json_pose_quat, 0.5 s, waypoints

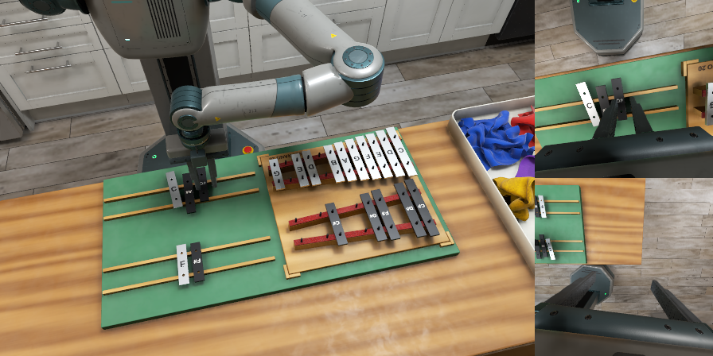R 479 -366 1140, 0 0 -100, 0 -100 0, 128. L 478 117 845, 0 -2 -100, -11 99 -2, 28. Base. Camera 1095 260 1727, -57 1 -82, 6 100 -3
{"right": {"position": [0.479, -0.366, 1.140], "rotation": [0.001, -1.000, 0.000, 0.001], "gripper": 0.128}, "left": {"position": [0.478, 0.117, 0.845], "rotation": [0.001, -0.056, 0.998, -0.008], "gripper": 0.028}, "base": [0.000, 0.000, 0.000]}

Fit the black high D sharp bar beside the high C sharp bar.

{"right": {"position": [0.480, -0.364, 1.140]}, "left": {"position": [0.472, 0.110, 0.857], "rotation": [0.000, -0.057, 0.998, 0.000]}, "base": [0.000, 0.000, 0.001]}
